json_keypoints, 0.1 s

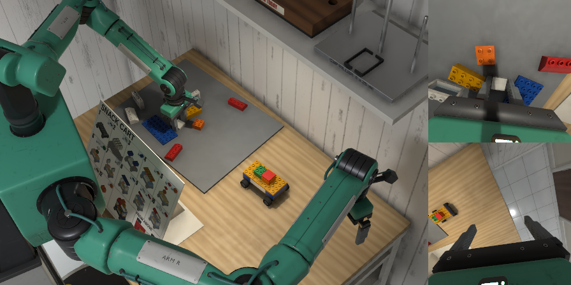R 654 -412 321, 0 0 -100, 0 -100 0, 110. L 493 315 21, 0 0 -100, -89 -46 0, 36. Base. Camera 116 -1002 1580, 22 59 -78, 90 -42 -6
{"right": {"points": [654.7, -412.0, 441.3, 654.5, -347.1, 321.2, 654.5, -477.1, 321.3]}, "left": {"points": [493.6, 314.8, 141.3, 468.7, 302.5, 21.3, 518.0, 328.1, 21.3]}, "base": [0.0, 0.0, 0.000]}

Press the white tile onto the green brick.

{"right": {"points": [654.8, -412.1, 441.2, 654.7, -347.1, 321.2, 654.7, -477.1, 321.2]}, "left": {"points": [493.5, 314.9, 141.4, 468.7, 302.6, 21.4, 518.0, 328.3, 21.4]}, "base": [-0.1, 0.0, 0.000]}
